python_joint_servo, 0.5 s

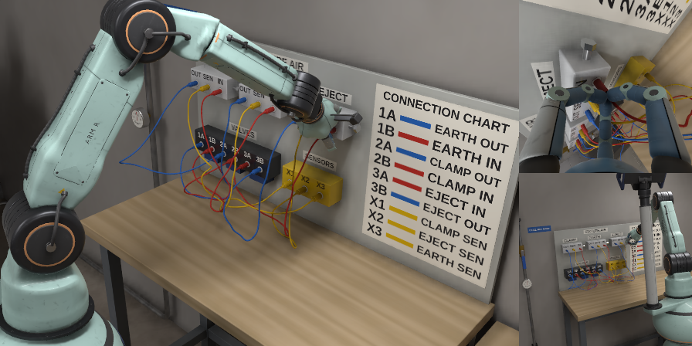R joints 18 19 98 73 31 110, 644 -89 323, 74 25 -63, -67 20 -71, 2, tips 0 -7 130, 9 6 132, -8 4 133. Torso joints 280. Base. Camera -397 -860 880, 64 61 -46, 69 -72 0
arm.servo_j([0.318, 0.333, 1.711, 1.270, 0.540, 1.926])
arm.gripper.move(0.002)
arm.move_thumb(0.000, -0.007, 0.130)
arm.move_index(0.009, 0.006, 0.132)
arm.move_middle(-0.008, 0.004, 0.133)
torso.move(0.280)
base.move(0.000, 0.000, 0.000)

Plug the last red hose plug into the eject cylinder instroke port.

arm.servo_j([0.321, 0.318, 1.736, 1.288, 0.541, 1.903])
arm.gripper.move(0.000)
arm.move_thumb(0.000, -0.010, 0.131)
arm.move_index(0.007, 0.003, 0.130)
arm.move_middle(-0.005, 0.003, 0.130)
